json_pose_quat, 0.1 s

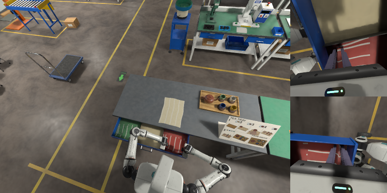R 363 -204 710, 0 5 -100, -100 7 0, 20. L 379 9 710, 0 -5 -100, 100 -8 0, 20. Base. Camera 88 20 2284, 48 20 -85, 26 -96 -8
{"right": {"position": [0.363, -0.204, 0.710], "rotation": [0.018, -0.680, 0.733, 0.020], "gripper": 0.020}, "left": {"position": [0.379, 0.009, 0.710], "rotation": [0.018, 0.733, 0.680, -0.017], "gripper": 0.020}, "base": [0.000, 0.000, 0.000]}

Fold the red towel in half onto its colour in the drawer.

{"right": {"position": [0.362, -0.204, 0.720], "rotation": [0.018, -0.680, 0.733, 0.019], "gripper": 0.024}, "left": {"position": [0.377, 0.009, 0.719], "rotation": [0.017, 0.733, 0.679, -0.017]}}
